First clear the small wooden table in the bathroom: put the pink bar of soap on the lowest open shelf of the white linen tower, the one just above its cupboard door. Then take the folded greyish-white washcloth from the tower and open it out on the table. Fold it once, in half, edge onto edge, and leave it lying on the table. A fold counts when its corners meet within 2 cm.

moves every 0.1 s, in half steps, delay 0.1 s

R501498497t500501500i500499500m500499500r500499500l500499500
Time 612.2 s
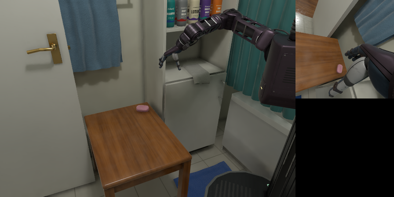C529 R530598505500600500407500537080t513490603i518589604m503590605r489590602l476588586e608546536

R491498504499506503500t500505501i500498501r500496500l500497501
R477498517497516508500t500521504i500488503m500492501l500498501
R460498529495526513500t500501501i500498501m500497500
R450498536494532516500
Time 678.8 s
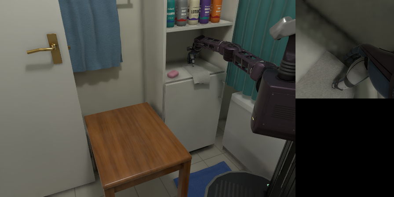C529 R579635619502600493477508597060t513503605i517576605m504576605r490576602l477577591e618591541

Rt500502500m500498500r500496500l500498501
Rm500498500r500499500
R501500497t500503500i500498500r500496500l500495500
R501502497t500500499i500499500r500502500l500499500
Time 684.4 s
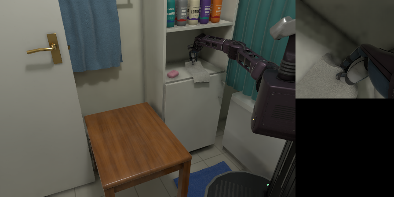C529 R579632616502600493478508597004t513521604i518537604m503538606r490538603l477539592e625589543

R514480458
R519474450
R516476453
R510486469500500500500
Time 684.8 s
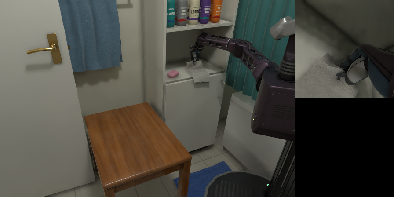C529 R581629610502600493478507597003t513521604i518537604m503538606r490538603l477539592e635587543

R505494487
hold
hold
hold
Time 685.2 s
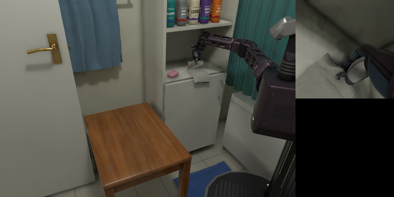C529 R583627606502600493478507597003t513521604i518537604m503538606r490538603l477539592e640588544

hold
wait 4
R497498464500490500500
R492500429500480500500
R490498399501470502500
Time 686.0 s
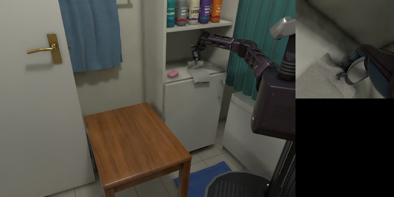C529 R582627605502600493476507597003t513521604i518537604m503538606r490538603l477539592e641588544

R488500387501466502500
R487500379501464502500
R483502378500462500500
R474502380498460501500
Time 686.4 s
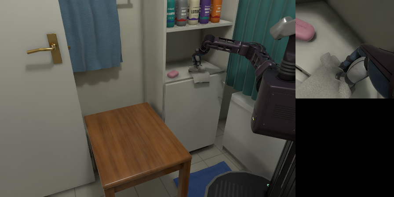C529 R580627584502600495455505589003t514521605i518537604m503538606r490538603l477539592e653592543

R466504381497458499500
R458504383497458499500
R454504387497458499500
R450504389497458499500e469480503
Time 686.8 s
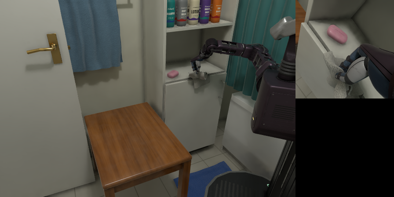C529 R574628561504600496433506574003t515521605i518537604m503537605r490538603l477539592e655594542

R449506391497458499500e462472504
R454504398497458499500e460474503
R457508401497458497500
R463510407497458497500
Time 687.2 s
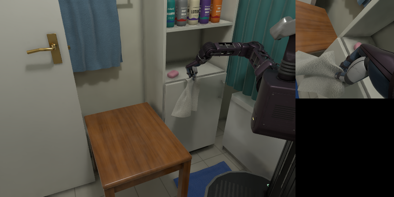C529 R564629540506600497415507552003t516521605i518537604m503537605r490538603l477539592e648589543

R468510414498458496500
R476510423498462496500
R480508432497468499500
R484506446497474499500
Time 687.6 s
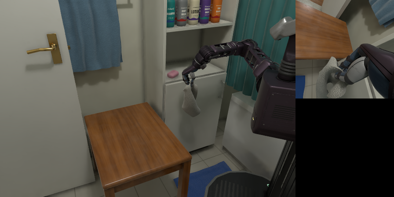C529 R557632521510600498403510524003t516521605i518537604m503537605r490538603l477539592e638585543

R487504457499478498500
R493502475
hold
hold
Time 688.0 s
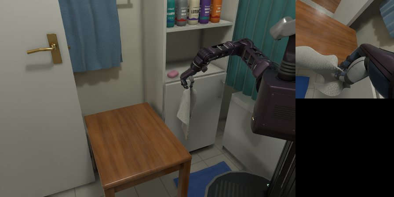C529 R555632515511599499401511512003t516522605i518537604m503537605r490538603l477539592e634585543

hold
hold
hold
R500500500
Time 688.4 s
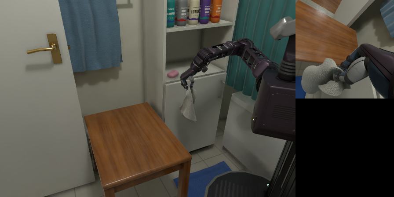C529 R555632514511599499401511512003t516522605i518537604m503537605r490538603l477539592e634585543

hold
hold
R499500498
hold
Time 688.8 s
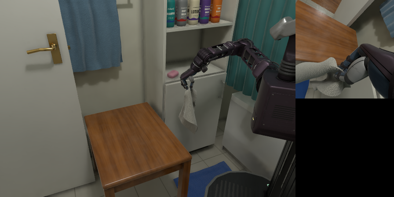C529 R555633515511599499401511512003t516522605i518537604m503537605r490538603l477539592e634585543

hold
hold
hold
hold
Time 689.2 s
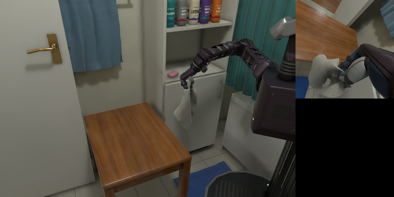C529 R555633515511599499401511512003t516522605i518537604m503537605r490538603l477539592e634585543

hold
hold
hold
hold
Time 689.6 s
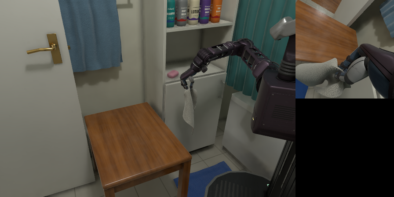C529 R555633515511599499401511512003t516522605i518537604m503537605r490538603l477539592e634585543

hold
hold
hold
hold
